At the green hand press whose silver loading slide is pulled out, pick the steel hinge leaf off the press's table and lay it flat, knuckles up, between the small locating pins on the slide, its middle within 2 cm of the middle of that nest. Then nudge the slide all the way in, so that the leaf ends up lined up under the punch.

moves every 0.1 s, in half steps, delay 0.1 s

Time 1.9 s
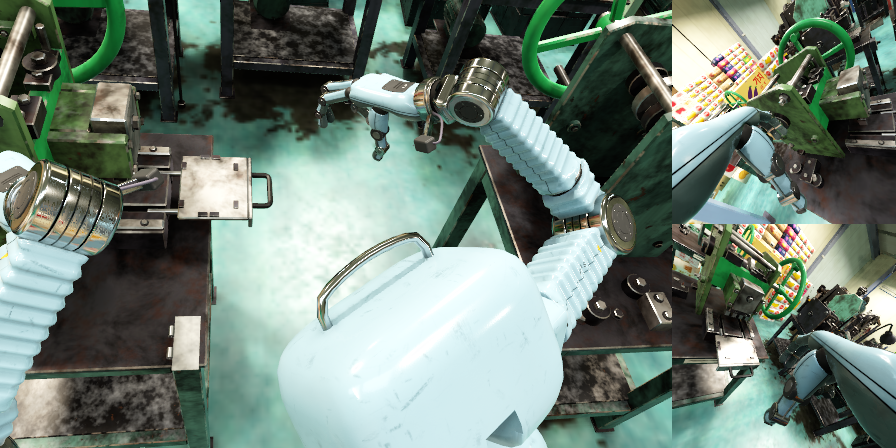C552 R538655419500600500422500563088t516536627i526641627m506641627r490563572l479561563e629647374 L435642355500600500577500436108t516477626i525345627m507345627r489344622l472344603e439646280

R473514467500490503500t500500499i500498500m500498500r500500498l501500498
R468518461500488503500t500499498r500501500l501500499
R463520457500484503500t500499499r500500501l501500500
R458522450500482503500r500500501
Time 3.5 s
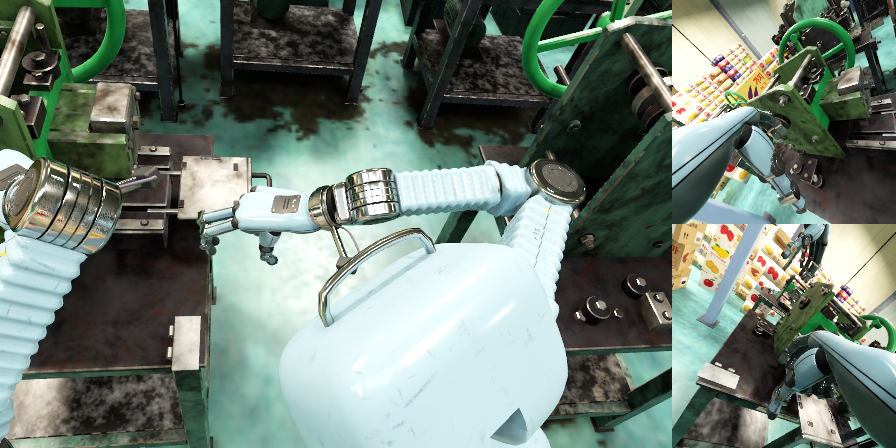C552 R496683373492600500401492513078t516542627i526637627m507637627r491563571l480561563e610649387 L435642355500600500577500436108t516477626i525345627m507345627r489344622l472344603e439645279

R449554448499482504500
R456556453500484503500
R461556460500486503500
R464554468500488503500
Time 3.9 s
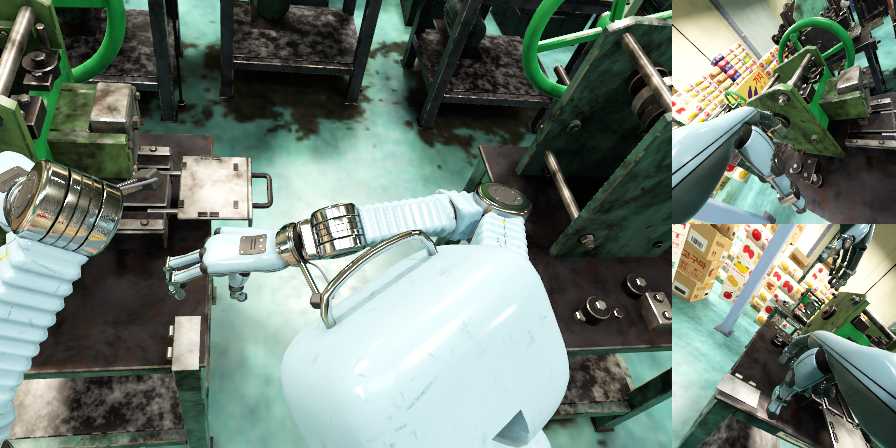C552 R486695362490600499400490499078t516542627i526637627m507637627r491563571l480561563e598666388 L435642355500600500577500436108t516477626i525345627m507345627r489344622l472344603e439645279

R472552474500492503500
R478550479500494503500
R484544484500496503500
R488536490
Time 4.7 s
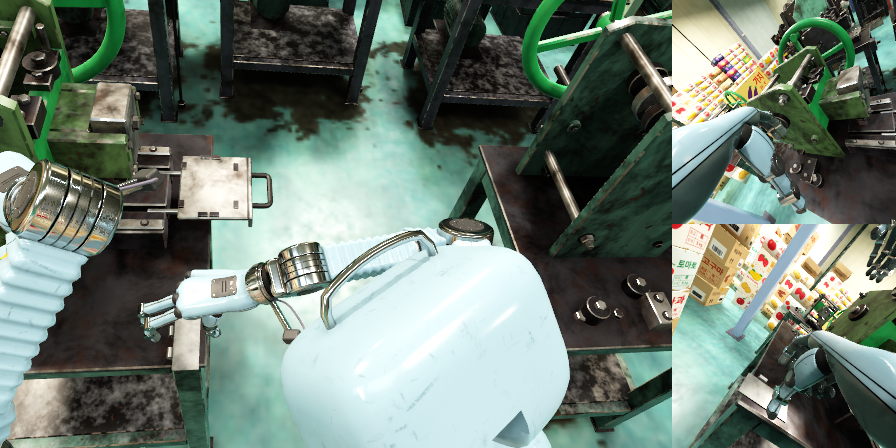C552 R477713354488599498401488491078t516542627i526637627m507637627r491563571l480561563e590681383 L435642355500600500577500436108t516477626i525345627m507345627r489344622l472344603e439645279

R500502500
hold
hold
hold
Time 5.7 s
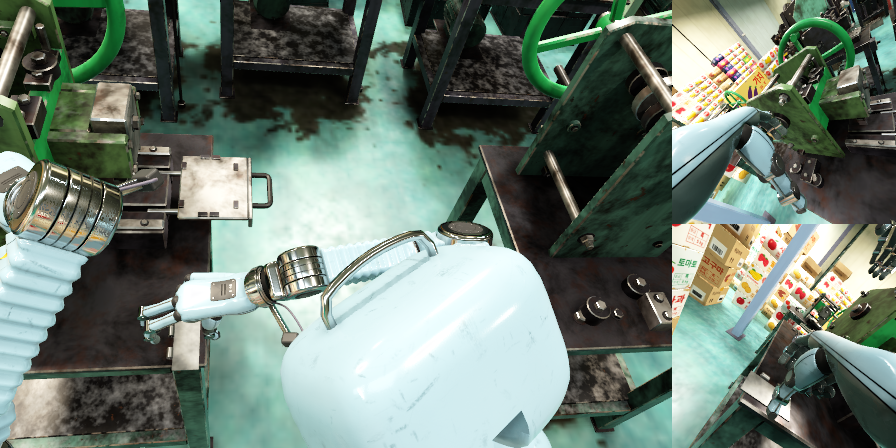C552 R477715354488599498401488491078t516542627i526637627m507637627r491563571l480561563e590682382 L435642355500600500577500436108t516477626i525345627m507345627r489344622l472344603e439646279

R501512498
R498510499
R500510500
R500510500
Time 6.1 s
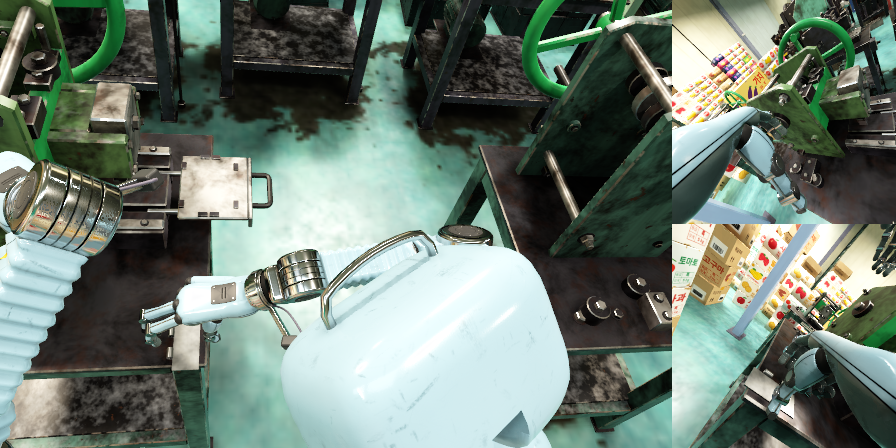C552 R477718354488599498401488491078t516542627i526637627m507637627r491563571l480561563e591683381 L435642355500600500577500436108t516477626i525345627m507345627r489344622l472344603e439646279

R500510500
R500510500
R501510498
R501510498
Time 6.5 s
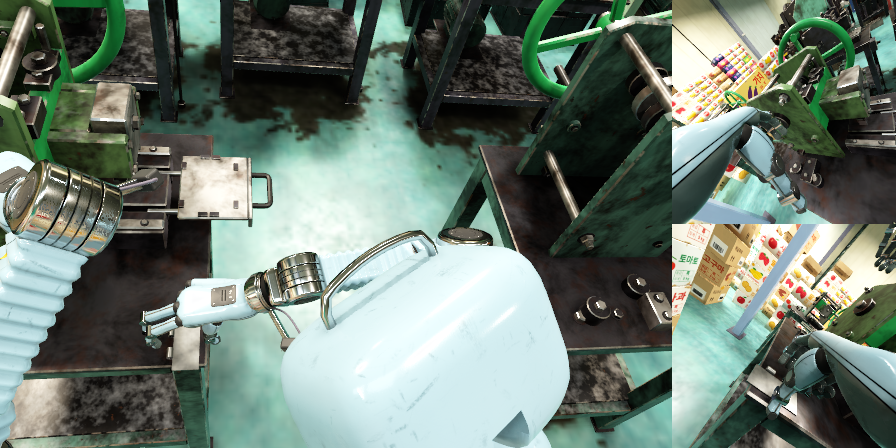C552 R477720354488599498401488491078t516542627i526637627m507637627r491563571l480561563e591683381 L435642355500600500577500436108t516477626i525345627m507345627r489344622l472344603e439646279

R500510500
R500510500
R500510500
hold
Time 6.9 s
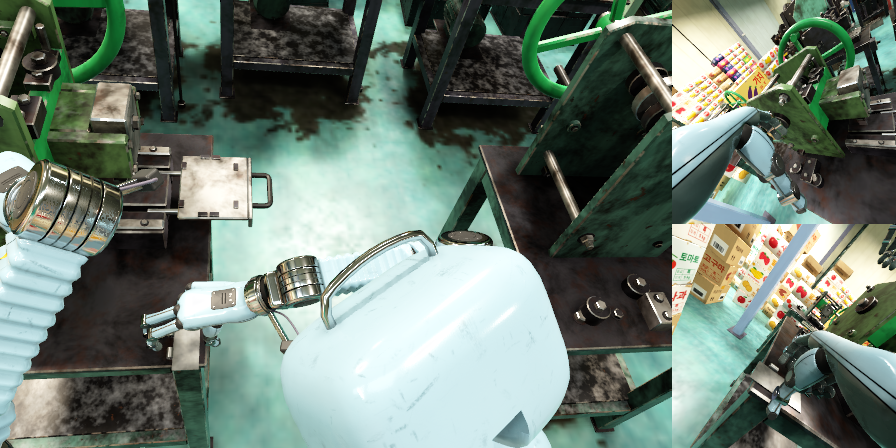C552 R477723354488599498401488491078t516542627i526637627m507637627r491563571l480561563e591684380 L435642355500600500577500436108t516477626i525345627m507345627r489344622l472344603e439646279

R500502500
hold
R501500498
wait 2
R503500500
R507500501
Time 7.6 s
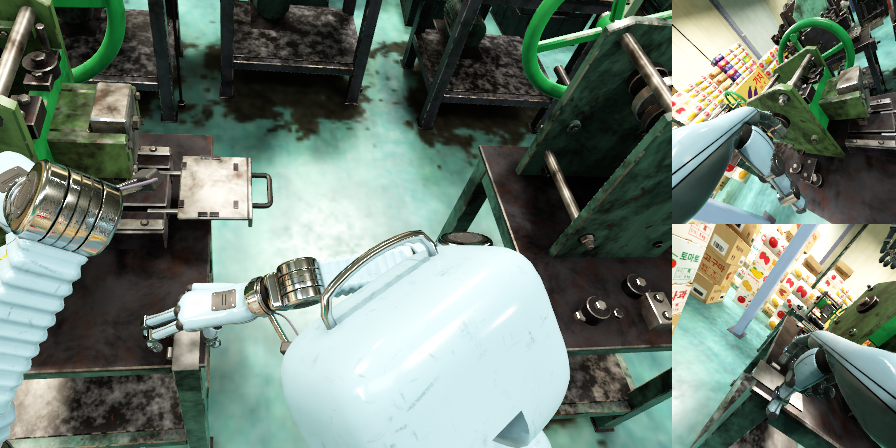C552 R477723354488599498401488491078t516542627i526637627m507637627r491563571l480561563e591685379 L435642355500600500577500436108t516477626i525345627m507345627r489344622l472344603e439646279

R509500502
R512500502
R513500500
R511500499
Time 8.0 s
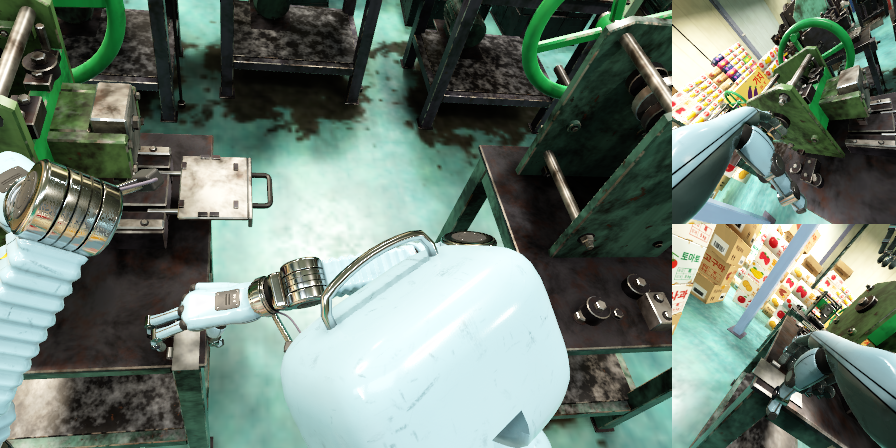C552 R478723354488599498401488491078t516542627i526637627m507637627r491563571l480561563e593684380 L435642355500600500577500436108t516477626i525345627m507345627r489344622l472344603e439646279

R508500499
R506500499
hold
hold
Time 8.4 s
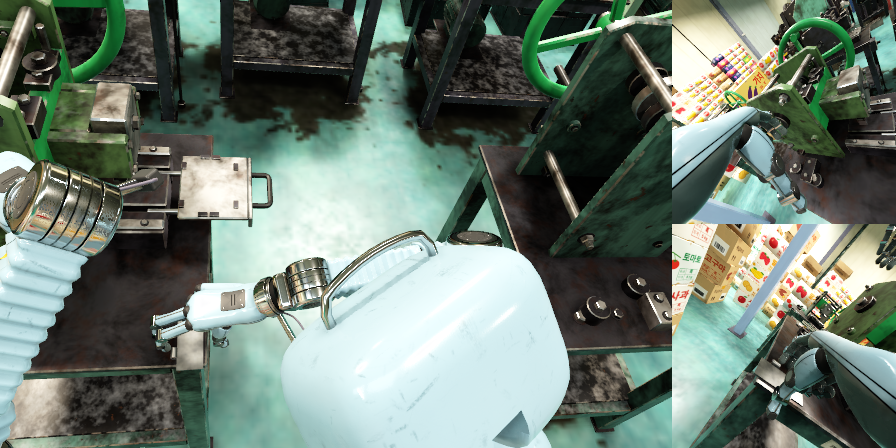C552 R480723354488599498401488491079t516542627i526637627m507637627r491563571l480561563e595683379 L435642355500600500577500436108t516477626i525345627m507345627r489344622l472344603e439646279

hold
Rt500505500i500495500m500495500
hold
Rt500505500i500495500m500495500
Rt500505500i500495500m500495500
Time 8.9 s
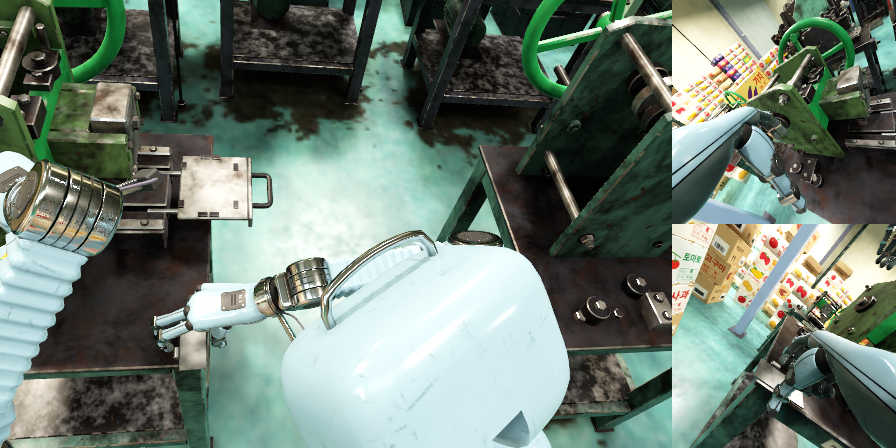C552 R480723354488599498401488491069t516547628i526633627m507633627r491563571l480561563e595683379 L435642355500600500577500436108t516477626i525345627m507345627r489344622l472344603e439646279

Rt500505500i500495500m500495500
Rt500505500i500495500m500495500
Rt500505500i500495500m500495500
Rt500505500i500495500m500495500
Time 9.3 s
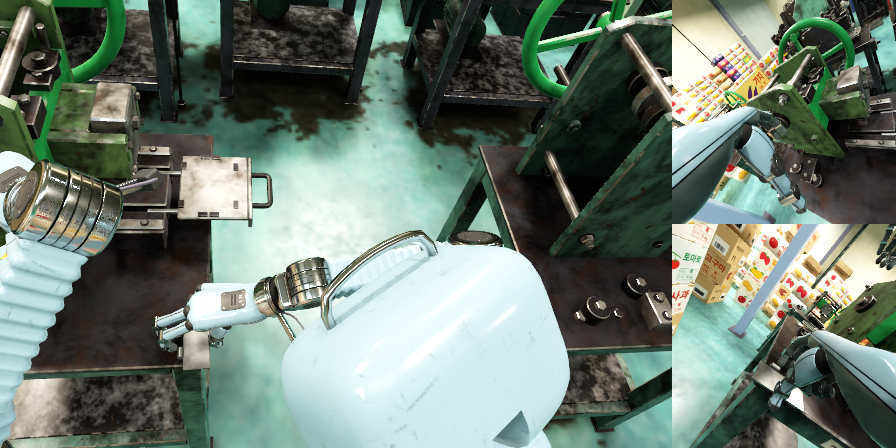C552 R480723354488599498401488491057t517553628i526627627m506627627r491563571l480561563e595683379 L435642355500600500577500436108t516477626i525345627m507345627r489344622l472344603e439646279

Rt500505499i500495500m500495500
Rt500504499i500495500m501500500
Rt500502500i500498500m500498500l500500499
Rt500504500i499496500m500496499r499500496l501500497
Rt500507500i499493500m500493499l501500496
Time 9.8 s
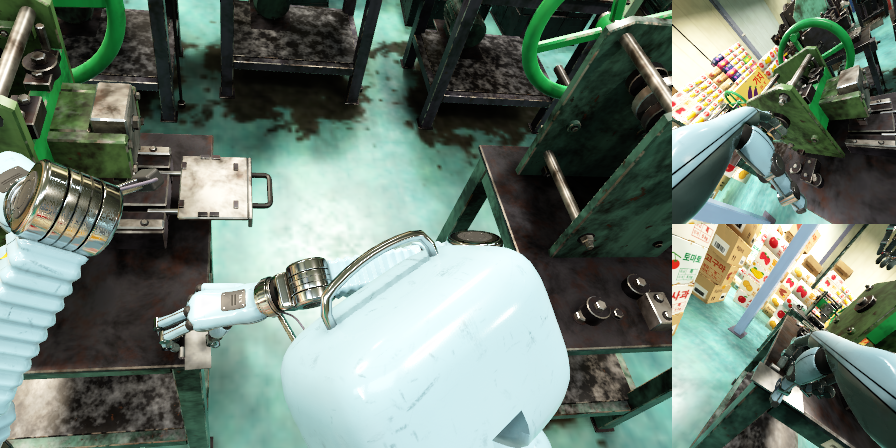C552 R480723354488599498401488491050t517557627i526624627m507624627r491563571l479561563e595683379 L435642355500600500577500436108t516477626i525345627m507345627r489344622l472344603e439646279

Rt500508500r500500496l501500496
R502500501t500510500i500492500m500494500r500500496l501500497
R502498501r500500496l501500497
R500496500i500491500m499495500r499500496l501500497
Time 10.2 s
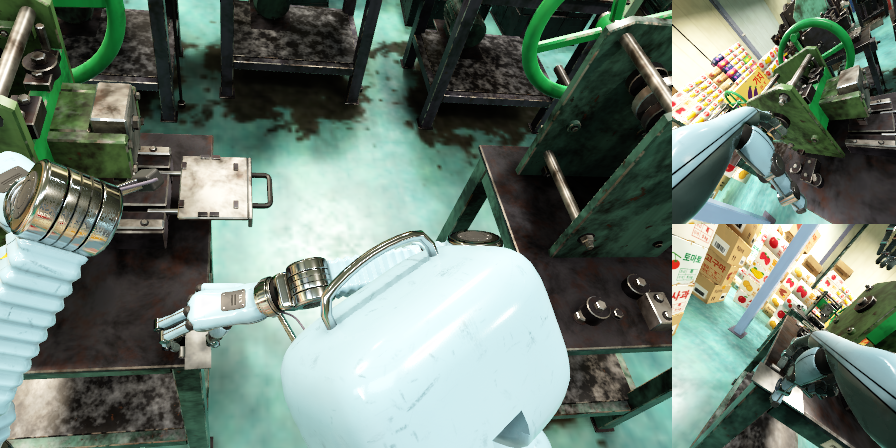C552 R481723354488599498401488491047t516558628i525623627m507621627r491562566l479561558e595683379 L435642355500600500577500436108t516477626i525345627m507345627r489344622l472344603e439646279

R500492500t501509499r499500496l500500497
R500488500
R500484500t501512498i499489499m500490499r500501497l500500497
R500478500t500510498i499491499l501501497
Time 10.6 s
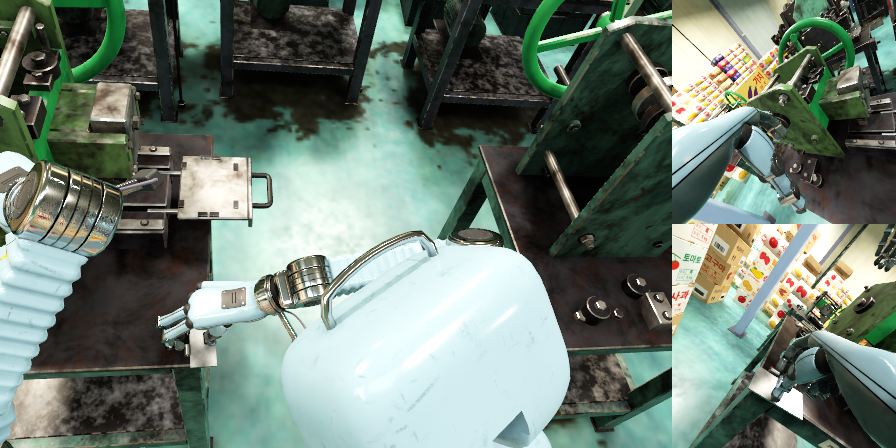C552 R481722355489599498401489491033t517566627i525615627m507616627r490562562l479561554e595682380 L435642355500600500577500436108t516477626i525345627m507345627r489344622l472344603e439646279

R500476500t500509498i500493499m500492499r500501498
R500500500t499496502i501497501m500497501r500501512l501499511
Rt499498501i501497501m500496502
Ri500496500m500496501l501500508
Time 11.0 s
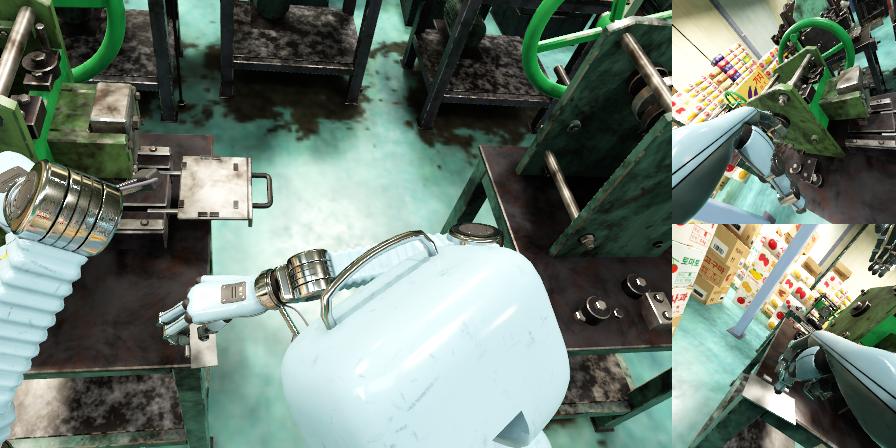C552 R480719355488599498401488491014t517575626i525606627m507606626r491562562l479561555e595681381 L435642355500600500577500436108t516477626i525345627m507345627r489344622l472344603e439645279

Rt500501499i500495500m500495500
Rt500501500i500495500m500495500
Rt500505500i500496500m500495500
Ri500495500m500495500
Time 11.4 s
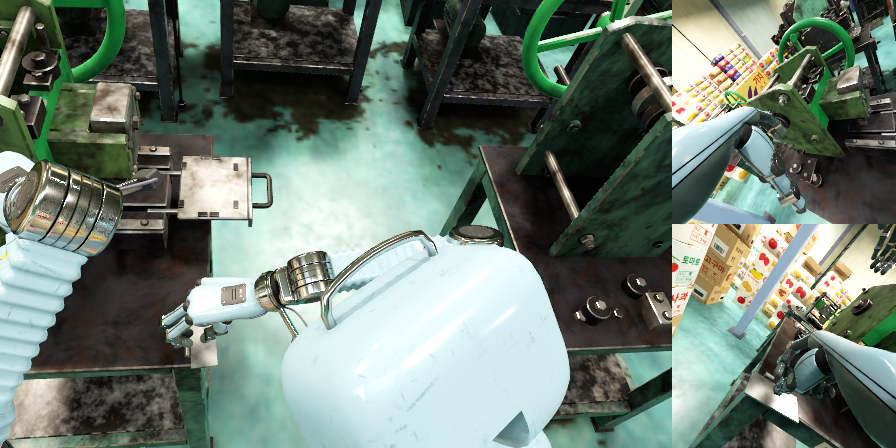C552 R481719355488599498401488491009t516575627i526600627m507601627r491563572l480561563e595681381 L435642355500600500577500436108t516477626i525345627m507345627r489344622l472344603e439646279

Rt500499499i500495500m500495500
Rt500497501i500505501m499505500
Rt501500500i500507502m499506502
Ri500507502m499506503
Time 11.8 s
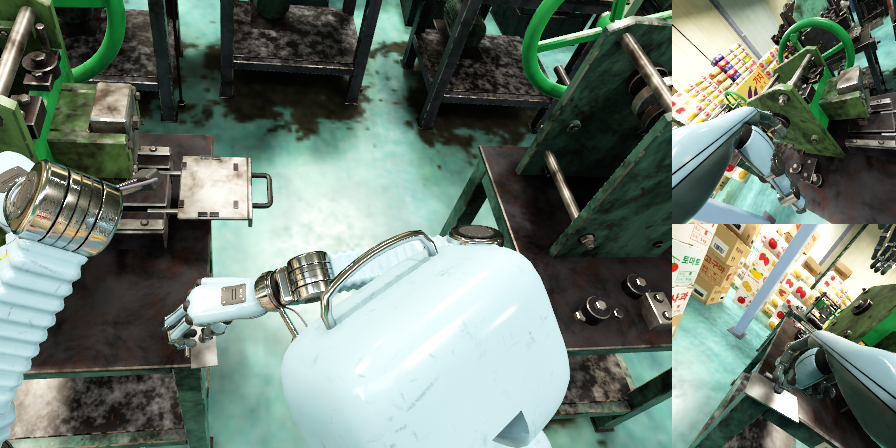C552 R481719355488599498401488491004t516576627i526597627m507597627r491563572l480561563e595681381 L435642355500600500577500436108t516477626i525345627m507345627r489344622l472344603e439646279

Rt500501500i500507501m500507502
Rt500499500i499507501m500507502
Rt499498500i499507501m500507502
Rt500499500i499507501m500507502
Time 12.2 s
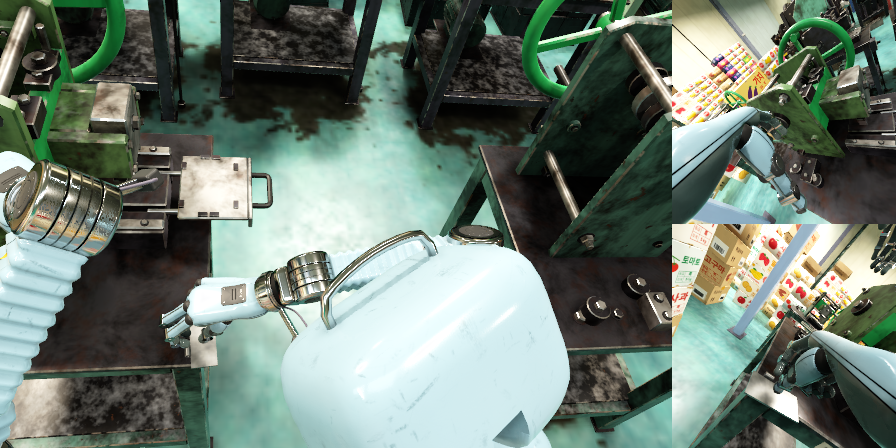C552 R481719355488599498401488491013t517577627i525607630m506607630r491563572l480561563e595681381 L435642355500600500577500436108t516477626i525345627m507345627r489344622l472344603e439646279

Rt500501500i499507501m500507502
Ri499507500m500507501
Ri499507500m500507501
Ri499507500m500507501
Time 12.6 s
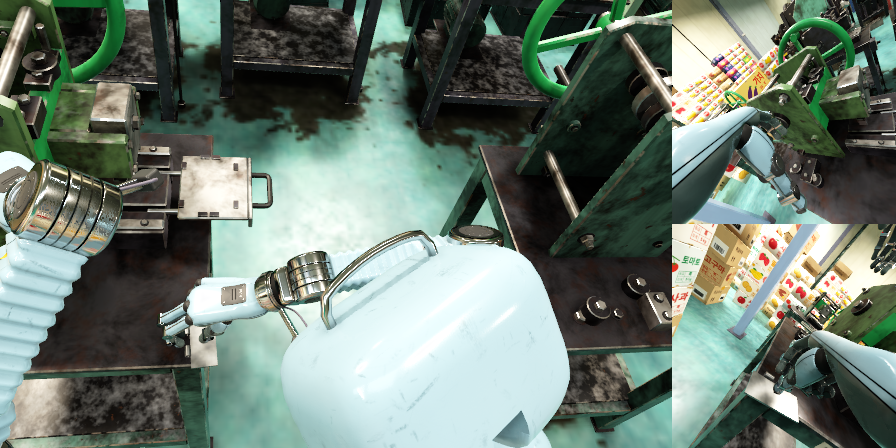C552 R481719355488599498401488491022t516577627i524616631m506616633r491563572l480561563e595681381 L435642355500600500577500436108t516477626i525345627m507345627r489344622l472344603e439646279

Rt500498501i500507500m500507501
Rt499496501i500507500m500507501
Rt499496501i501505499m500503498
Ri500507499m500507500
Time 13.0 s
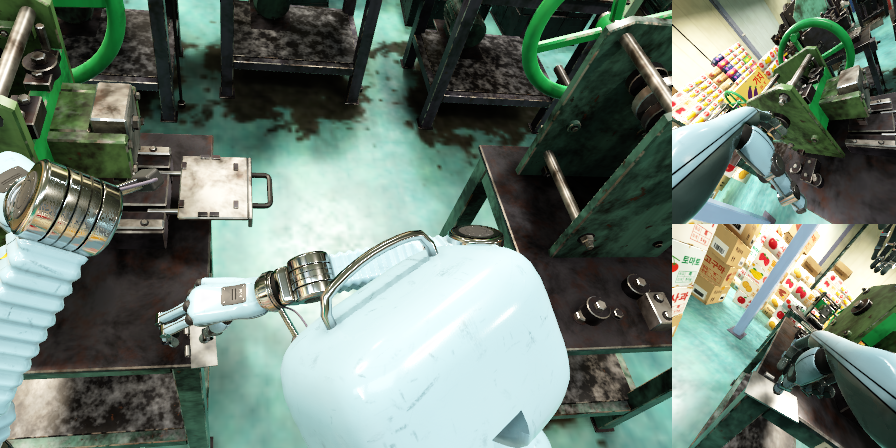C552 R481719355488599498401488491033t516575628i523625631m506625634r491563572l480561563e595681381 L435642355500600500577500436108t516477626i525345627m507345627r489344622l472344603e439646279

Rt500499500i500507499m500507500
Ri500507499m500507500
Ri500507499m500507500
Rt500499500i500507499m500507499
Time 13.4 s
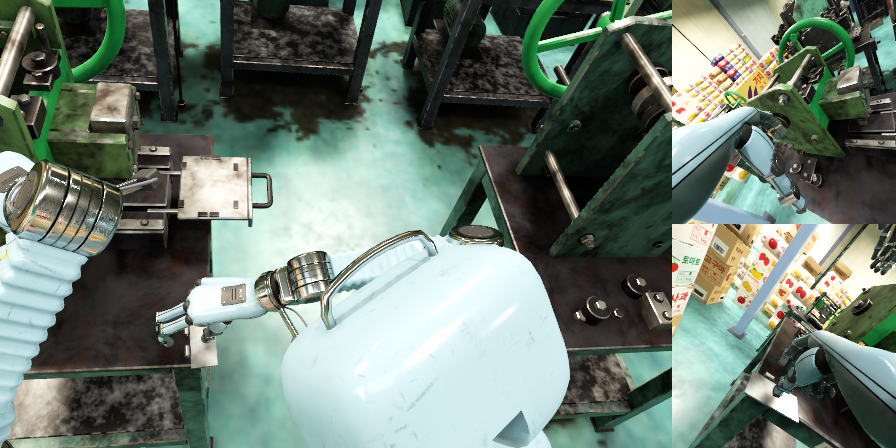C552 R481719355488599498401488491044t516572628i524634629m506633634r491563572l480561563e595681381 L435642355500600500577500436108t516477626i525345627m507345627r489344622l472344603e439646279

Ri501507499m500506499
Rt500499500i501507498m500505498
Rt500499500i501506499m500505498
Rt500499500m500505498
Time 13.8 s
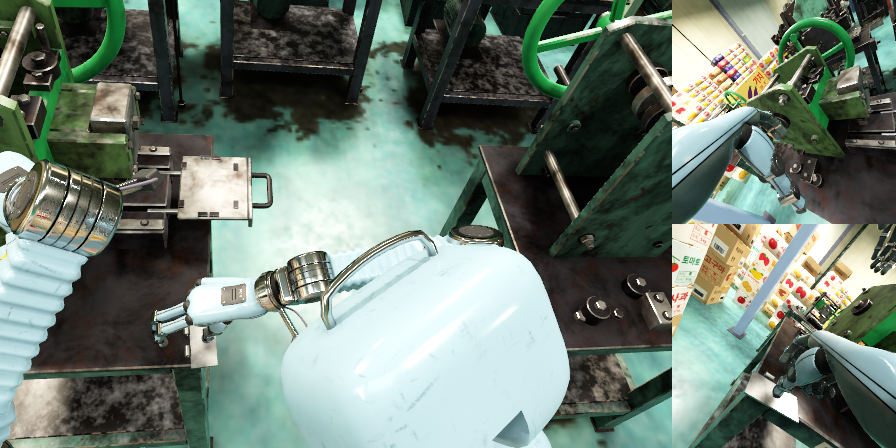C552 R481719355488599498401488491054t515571628i524643628m506641632r491563572l480561563e595681381 L435642355500600500577500436108t516477626i525345627m507345627r489344622l472344603e439646279

Rt500499500i500503500m500506498
Rt500499500i500503500m500506498
Rt500499500m500506498
R501500498t500498500i500502500m500505498
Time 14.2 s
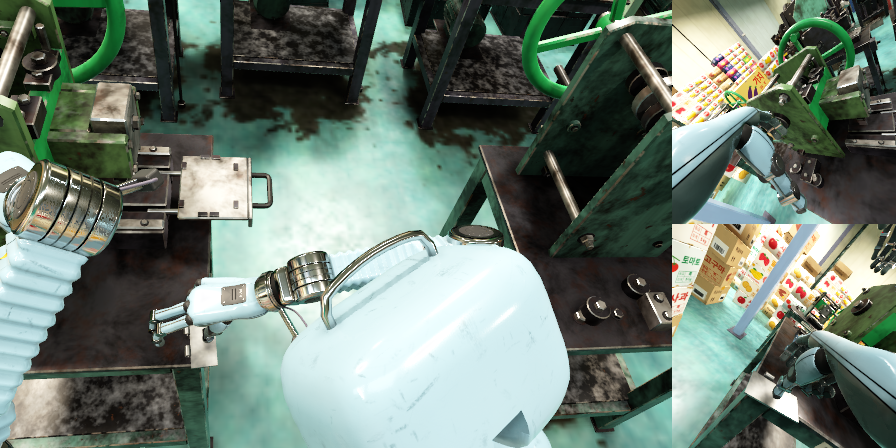C552 R481719355488599498401488491061t515570628i525648628m506648630r491563572l480561563e595681381 L435642355500600500577500436108t516477626i525345627m507345627r489344622l472344603e439646279

R503500500i500502500m500504498
R504498501i500502500
R509498502500498503500i500502500
R512498502500496503500i500502500
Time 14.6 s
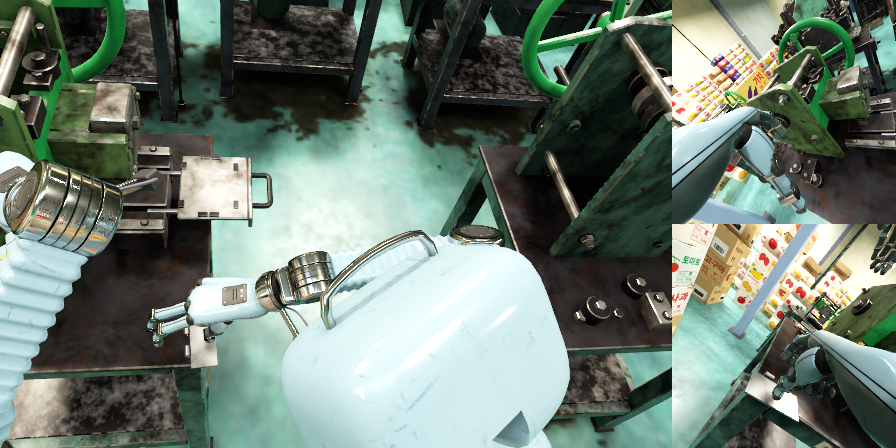C552 R481719355488599498401488491067t515568628i525651628m506653627r491563572l480561563e596681381 L435642355500600500577500436108t516477626i525345627m507345627r489344622l472344603e439646279

R516498503499494504500i500502500
R517500504499494504500
R521500507499494504500
R521502507499494504500
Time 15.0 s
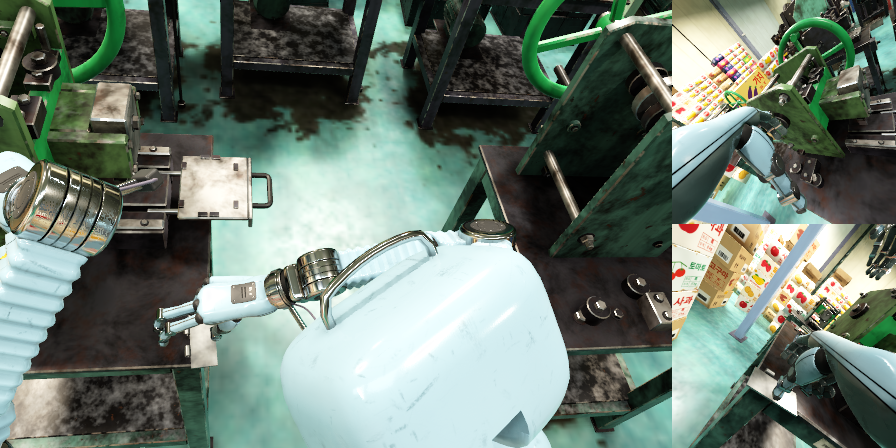C552 R484719355485599498402485487068t515568628i525653628m506654627r491563572l480561563e600677382 L435642355500600500577500436108t516477626i525345627m507345627r489344622l472344603e439646279

R519506505500496503500
R515512504500496503500
R509516502
R503516500499498502500
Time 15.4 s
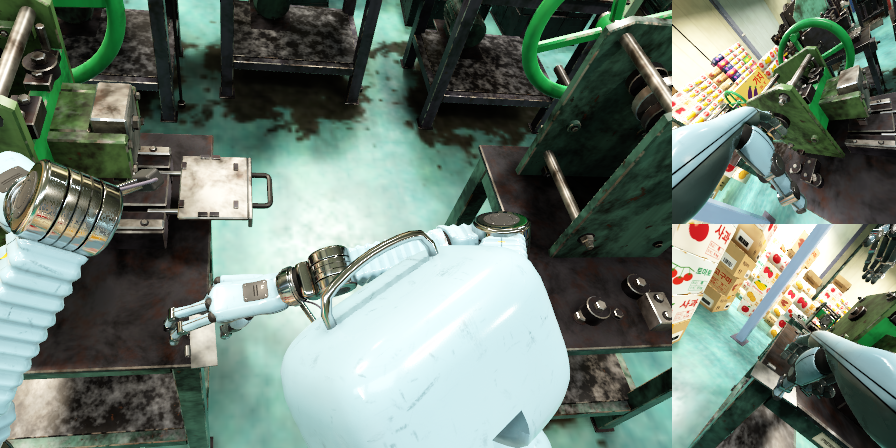C552 R488720357483598497403482483069t515568628i525654628m506654627r491563572l480561563e604673382 L435642355500600500577500436108t516477626i525345627m507345627r489344622l472344603e439646279

R501512498
R500510500
R500508497
R498504499
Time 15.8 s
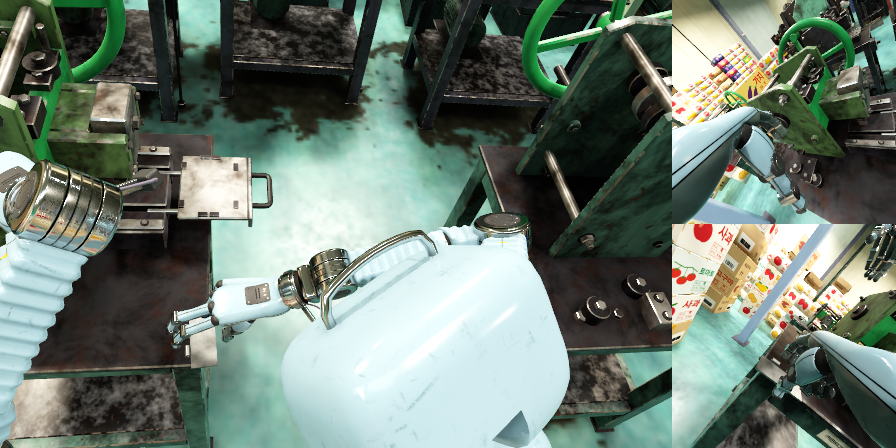C552 R488723357482598496403482483069t515568628i525654628m506654627r491563572l480561563e605673382 L435642355500600500577500436108t516477626i525345627m507345627r489344622l472344603e439646279

R500502500
hold
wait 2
R503502500
R504502501
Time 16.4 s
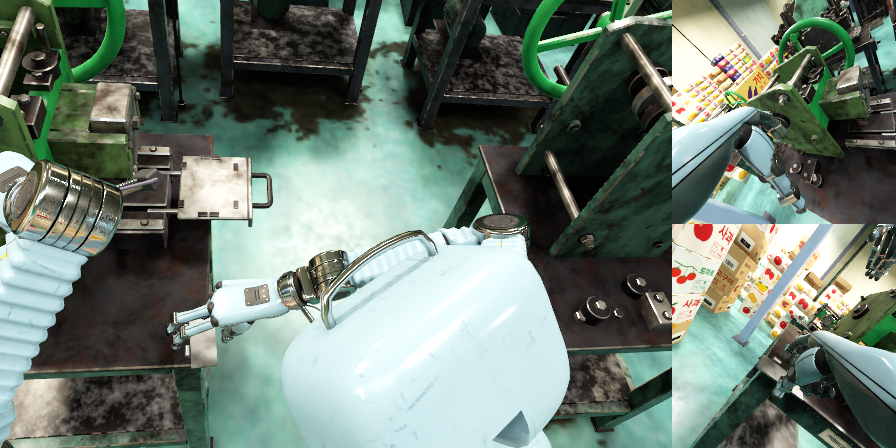C552 R488724357482598496403482483069t515568628i525654628m506654627r491563572l480561563e604674382 L435642355500600500577500436108t516477626i525345627m507345627r489344622l472344603e439646279

R504502501
R503502500
R502502501
R502502501
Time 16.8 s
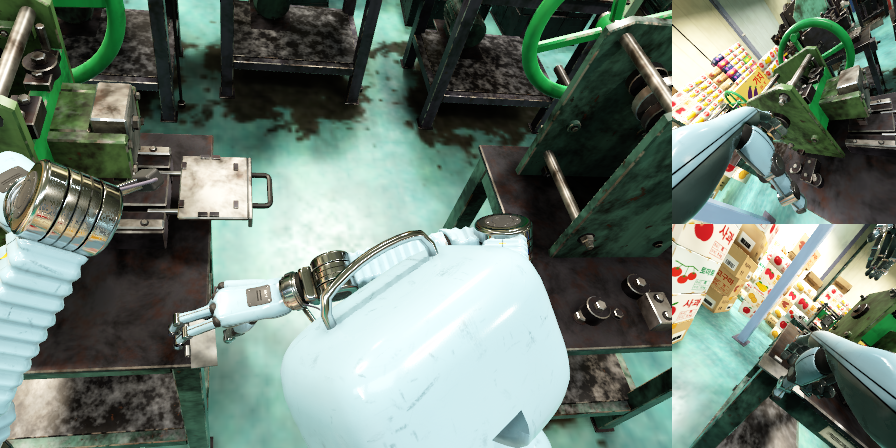C552 R489725357482598496403482483069t515568628i525654628m506654627r491563572l480561563e605673382 L435642355500600500577500436108t516477626i525345627m507345627r489344622l472344603e439646279

hold
R501502498
hold
hold
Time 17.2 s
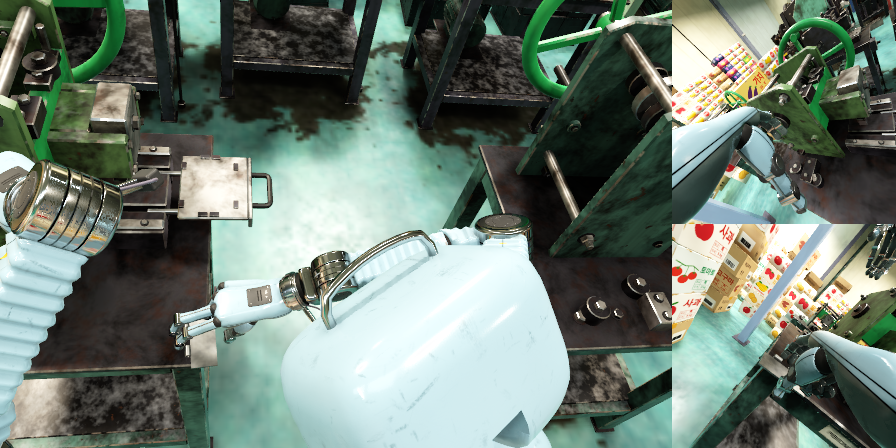C552 R489725357482598496403482483069t515568628i525654628m506654627r491563572l480561563e605673381 L435642355500600500577500436108t516477626i525345627m507345627r489344622l472344603e439646279

R500500500
R500502500
hold
hold
R500502500
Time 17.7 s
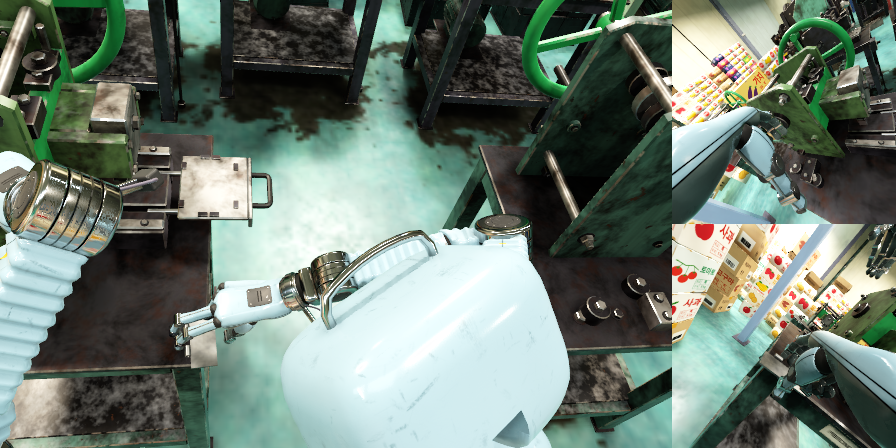C552 R489726357482598496403482483069t515568628i525654628m506654627r491563572l480561563e605673381 L435642355500600500577500436108t516477626i525345627m507345627r489344622l472344603e439646279

hold
hold
R501500498
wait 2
Rt500499501
Rt502511498
hold
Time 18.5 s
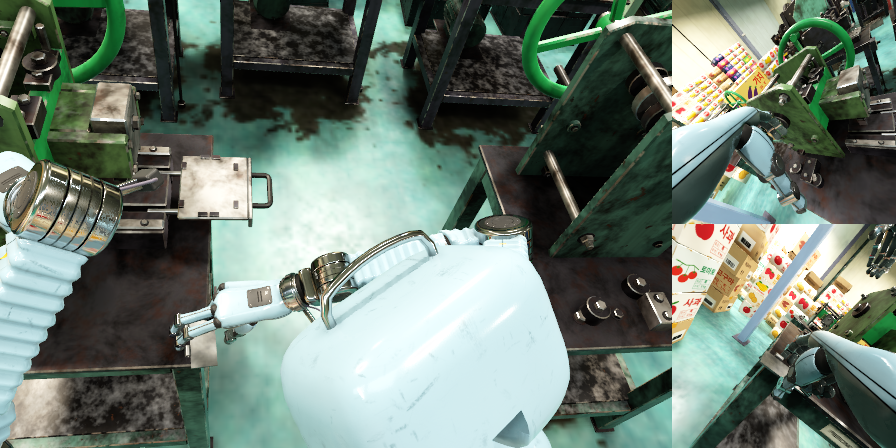C552 R489726357482598496403482483068t515569628i525654628m506654627r491563572l480561563e605674381 L435642355500600500577500436108t516477626i525345627m507345627r489344622l472344603e439646279

Rt502511497
Rt502511497
Rt502511496
Rt502511496
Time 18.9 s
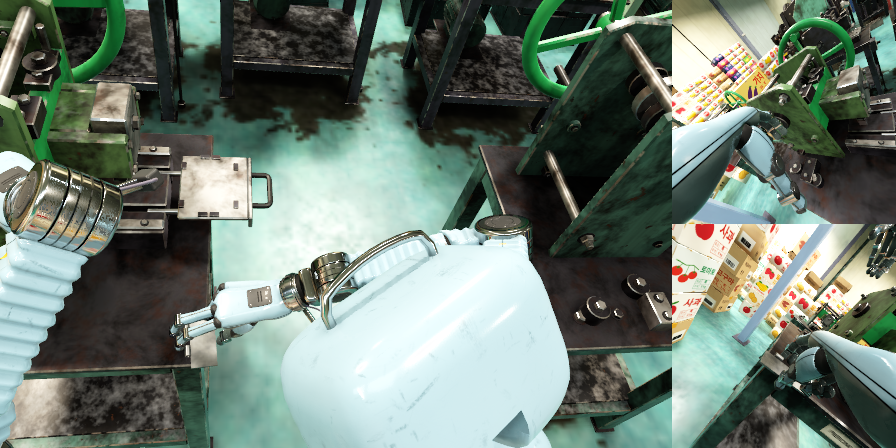C552 R489726357482598496403482483053t518584625i525654627m506654627r491563572l480561563e605674381 L435642355500600500577500436108t516477626i525345627m507345627r489344622l472344603e439646279

Rt502511496
Rt501509496
Ri499495501m501497501
Ri499493503m501495502
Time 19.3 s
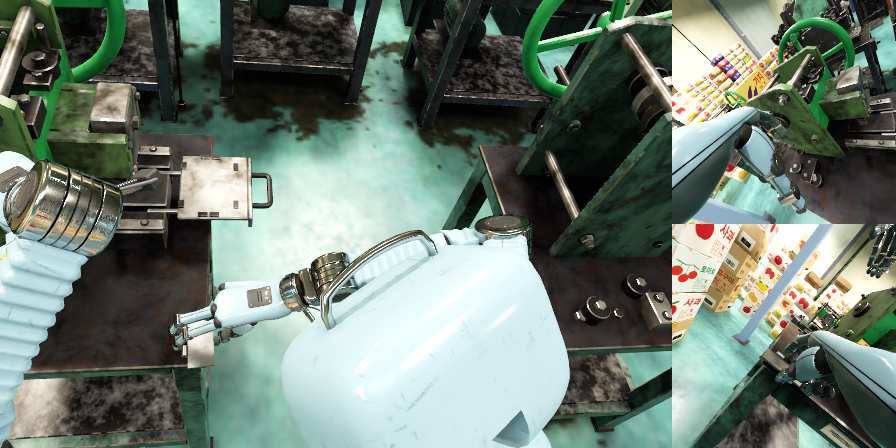C552 R489726357482598496403482483047t519592622i525657626m506656627r491563572l480561563e605674381 L435642355500600500577500436108t516477626i525345627m507345627r489344622l472344603e439646279

Ri500493503m501495502
Rt500497501
Rt498489504i501498500m500497500
Rt498489504i500501499m499500499
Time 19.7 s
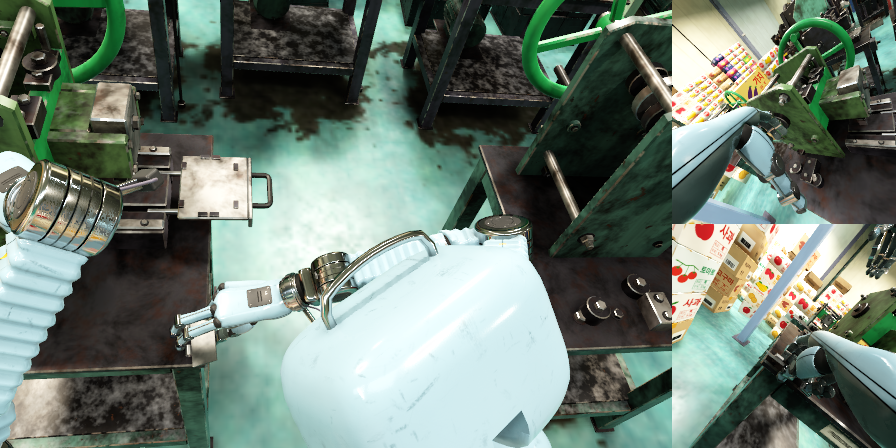C552 R489726357482598496403481483042t519592621i525651629m507652628r491563572l480561563e605674381 L435642355500600500577500436108t516477626i525345627m507345627r489344622l472344603e439645279

Rt498489503i500504498m498502498
Rt498489502i500505498m498504498
Rt498489502i500502499m499504499
Rt498489502m500501501
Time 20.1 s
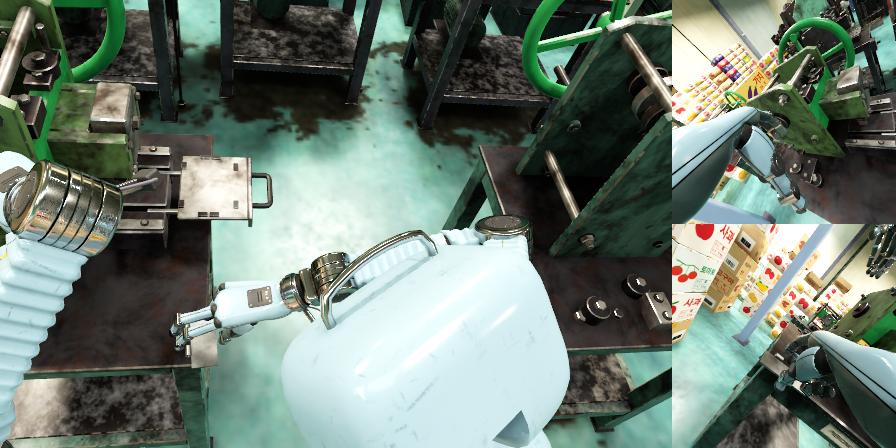C552 R489726357482598496403482483061t516577625i525655627m505654626r491563572l480561563e605674381 L435642355500600500577500436108t516477626i525345627m507345627r489344622l472344603e439646279

Rt498489501i500499501m501499501
Rt498489501
Rt499489500
Rt499491500
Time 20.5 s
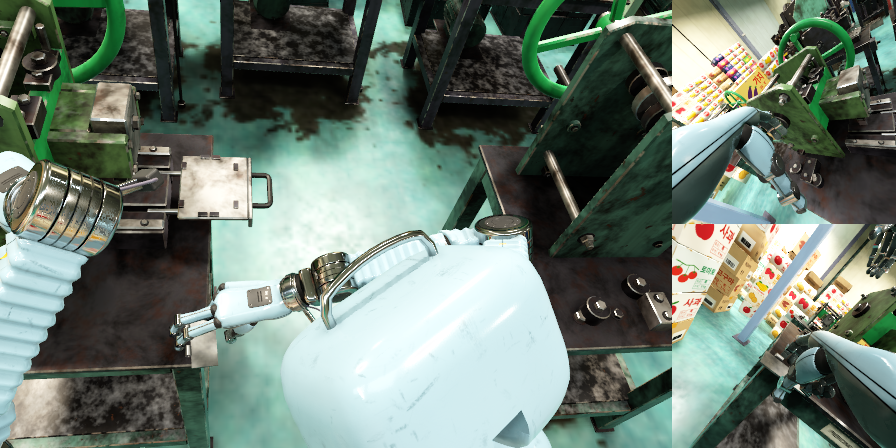C552 R489726357482598496403482483074t514563627i525654627m506654627r491563572l480561563e605674381 L435642355500600500577500436108t516477626i525345627m507345627r489344622l472344603e439646279

Rt499492500
Rt499494500
Rt499494500
R498498499t499494500
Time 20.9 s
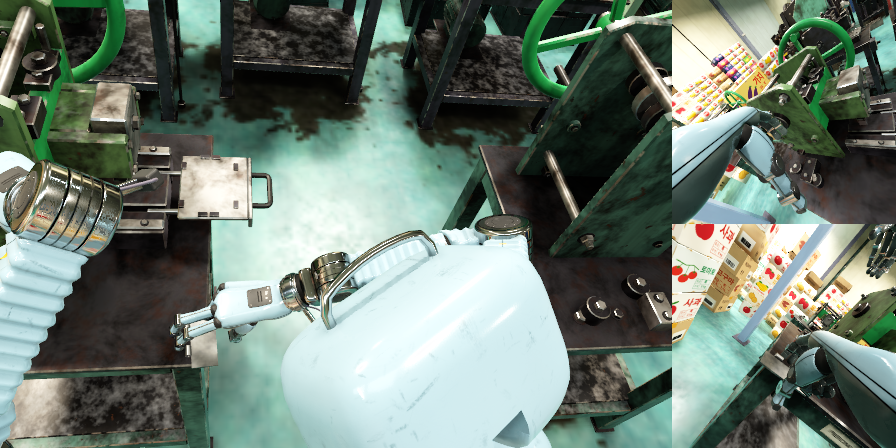C552 R489726357482598496403482483083t513554627i525654627m506654627r491563572l480561563e605674381 L435642355500600500577500436108t516477626i525345627m507345627r489344622l472344603e439646279

R498496499t499494500
R496494499500500503500t499495500
R491494498499500504500
R487496497499500504500
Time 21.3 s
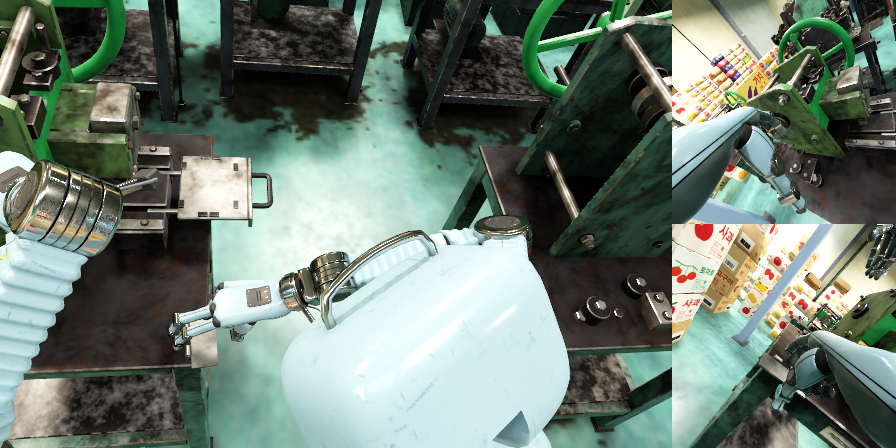C552 R488725357481598496403480483090t512548627i525654627m506654627r491563572l480561563e605674381 L435642355500600500577500436108t516477626i525345627m507345627r489344622l472344603e439646279

R484496497501500506500
R484498497501500506500
R484500497498502506500
R487502497499502504500
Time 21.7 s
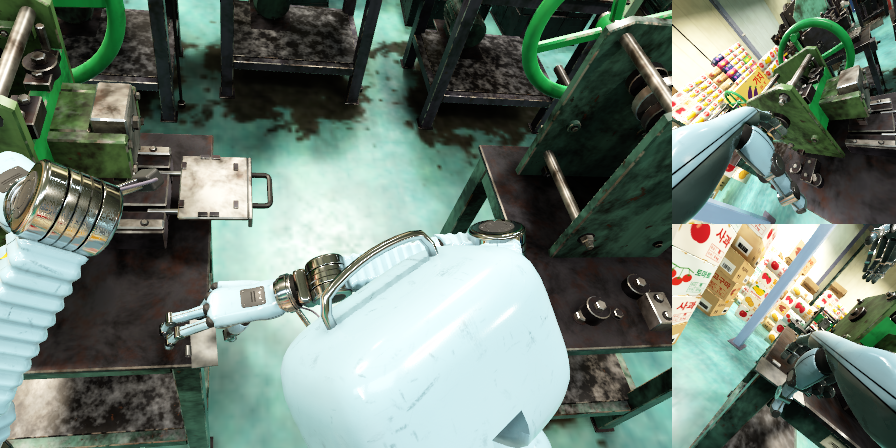C552 R485725356477597496404477483091t512547627i525654627m506654627r491563572l480561563e603676381 L435642355500600500577500436108t516477626i525345627m507345627r489344622l472344603e439646279

R488502498499500504500
R491500498
R494500498500500503500
hold
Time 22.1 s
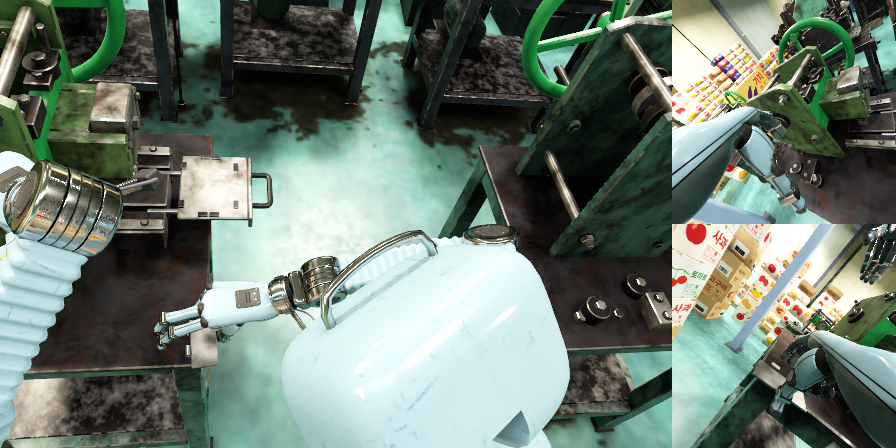C552 R482725356474597495405474483091t512547627i525654627m506654627r491563572l480561563e602679380 L435642355500600500577500436108t516477626i525345627m507345627r489344622l472344603e439646279

hold
hold
Rt504500500i501488500m501488500
hold
Ri500489499m500488500
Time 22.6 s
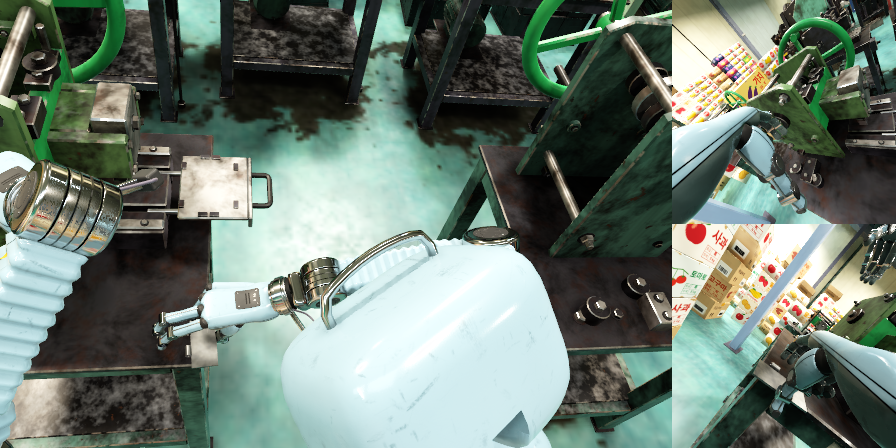C552 R482725356474596495405473483087t513547627i525650628m507651627r491563572l480561563e602679379 L435642355500600500577500436108t516477626i525345627m507345627r489344622l472344603e439646279

Ri500488500m500488500
Rt501500500i500500501m500499500
Rt500503501i500499501m500499501r500500498l500500498
Rt500501500i500499500m500499500r499500500l501500500
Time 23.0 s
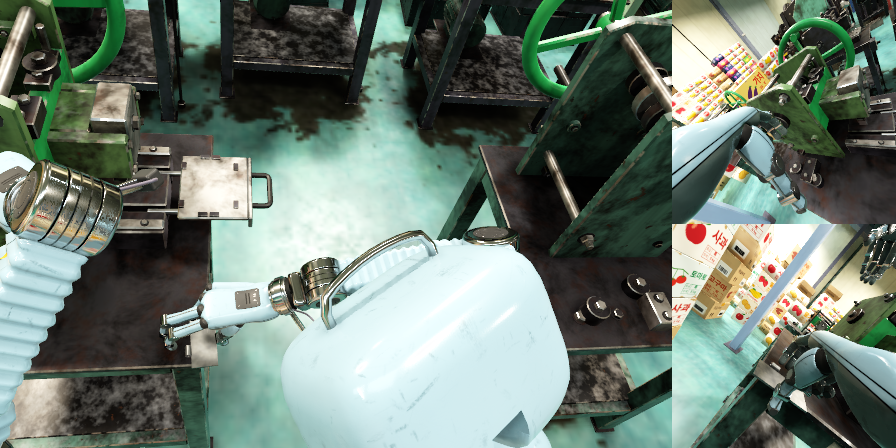C552 R482725356474596495405473483074t516548628i526638628m507638627r491563572l480561563e602679379 L435642355500600500577500436108t516477626i525345627m507345627r489344622l472344603e439646279

Rt500503500i500494499m500494500r500500498l500500499
Rt500506500i500493500m500493500r500500496l500500497
Rt500508500i499494500m500494500l501500496
Rt500495500i500499500m500499500r500500502l501500502
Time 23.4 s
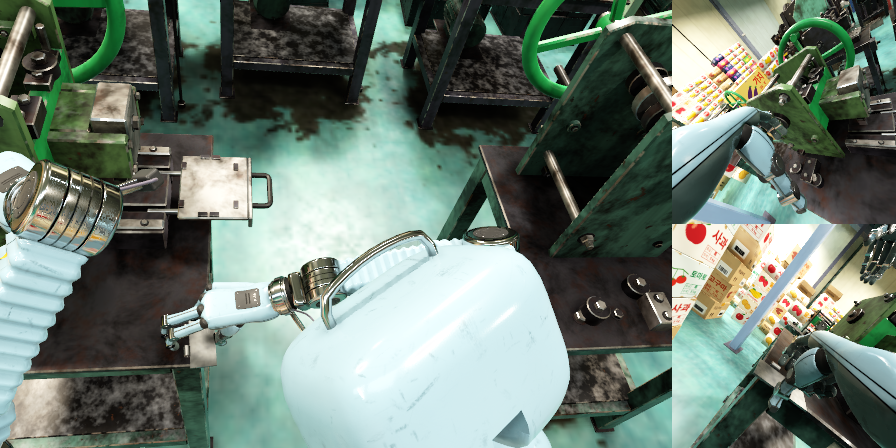C552 R482725356474596495405473483062t516553628i526631628m507631627r491563568l479561560e602679379 L435642355500600500577500436108t516477626i525345627m507345627r489344622l472344603e439646279

Rt500491500r500500503
Rt500492500l500500502
Rt500498500r500500502l500500501
hold
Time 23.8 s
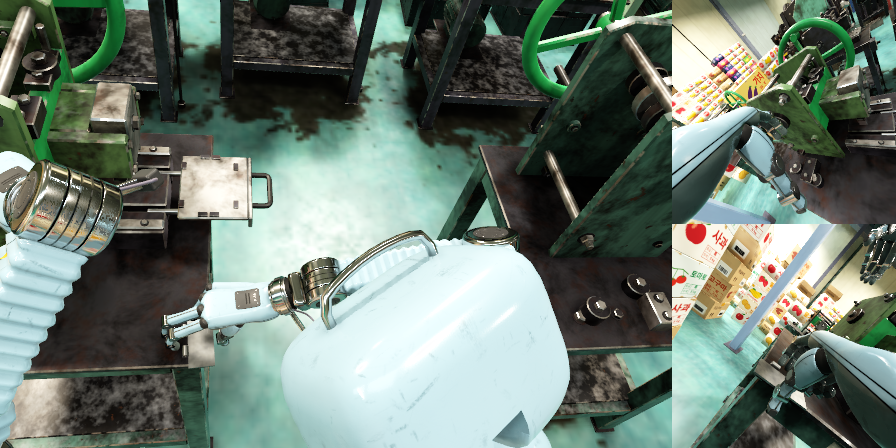C552 R482725356474596495405473483068t516546628i526631628m507631627r491563571l480561562e602679379 L435642355500600500577500436108t516477626i525345627m507345627r489344622l472344603e439646279

Rt500503500i500495500m500495500
hold
Rt500503500i500495500m500495500
Rt500503500i500495500m500495500
Rt500503500i500495500m500495500
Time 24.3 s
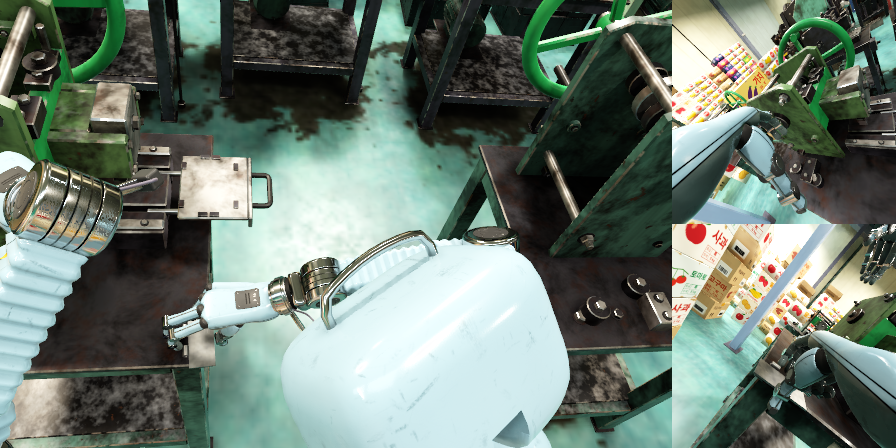C552 R482725356474596495405473483060t516549628i526626627m507626627r491563572l480561563e602679379 L435642355500600500577500436108t516477626i525345627m507345627r489344622l472344603e439646279

Rt500503500i500495500m500495500
Rt500499500i500499500m500499500
Rt500502500i500498500m500498500r500500498l500500499
Rt500506500i499496500m500496499r500499496l501500496
Rt500510500i499494500m500495499
